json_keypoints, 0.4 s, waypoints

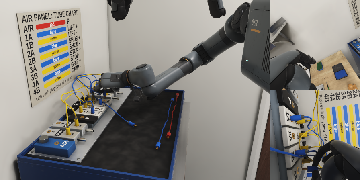R 606 -336 76, 37 -67 -64, 92 21 32, 0, tips 16 35 107, 25 56 109, 6 45 63, -14 43 57. L 421 331 441, 0 0 -100, -100 0 0, 96, tips 17 13 122, 29 -106 123, 6 -107 125, -18 -107 121. Base. Camera 460 652 453, 1 -94 -35, -100 -1 0
{"right": {"points": [560.8, -255.6, 153.8, 596.5, -337.6, 73.3, 615.0, -333.4, 79.7], "thumb": [16.4, 34.6, 107.3], "index": [24.8, 56.3, 108.6], "middle": [5.6, 45.2, 63.4], "ring": [-13.6, 42.9, 56.6]}, "left": {"points": [421.2, 331.5, 561.3, 363.5, 331.3, 441.2, 479.5, 331.4, 441.5], "thumb": [16.9, 12.6, 122.0], "index": [29.1, -106.0, 123.5], "middle": [5.6, -106.9, 124.6], "ring": [-18.0, -107.0, 121.0]}, "base": [0.0, 0.0, 0.000]}

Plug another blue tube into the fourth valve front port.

{"right": {"points": [560.3, -254.6, 149.3, 596.0, -337.5, 69.6, 614.4, -333.3, 76.0], "thumb": [17.9, 42.6, 103.4], "index": [23.8, 48.2, 104.6], "middle": [5.6, 45.1, 63.9], "ring": [-13.4, 43.1, 57.3]}, "left": {"points": [421.3, 331.5, 561.2, 363.2, 331.5, 441.3, 479.2, 331.6, 441.2]}}
